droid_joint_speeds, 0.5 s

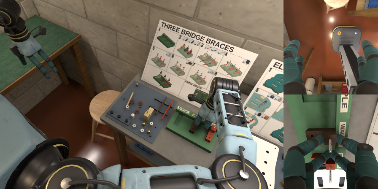R joints 82 61 -95 79 89 -77 19, 517 -396 907, 0 0 -100, 100 -1 0, 16, tips 19 -17 130, 19 15 131, -19 4 131, -19 -6 130. L joints -7 126 13 140 -62 65 -39, 318 250 1047, 0 0 -100, 0 -100 0, 112, tips 19 66 131, 19 -66 131, -19 -66 131, -19 66 131. Torso joints 731. Base. Camera 93 -344 1553, 51 29 -81, 52 -86 2

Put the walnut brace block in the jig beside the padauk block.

[0.00, 0.00, 0.00, 0.00, 0.00, 0.00, 0.00, 0.63, 0.000, -0.038, 0.006, 0.000, 0.045, 0.010, 0.000, 0.059, 0.012, 0.000, -0.056, 0.011, 0.00, 0.00, 0.00, 0.00, 0.00, 0.00, 0.00, 0.00, 0.000, 0.000, 0.000, 0.000, 0.000, 0.000, 0.000, 0.000, 0.000, 0.000, 0.000, 0.000, 0.000, 0.000, 0.000, 0.000]
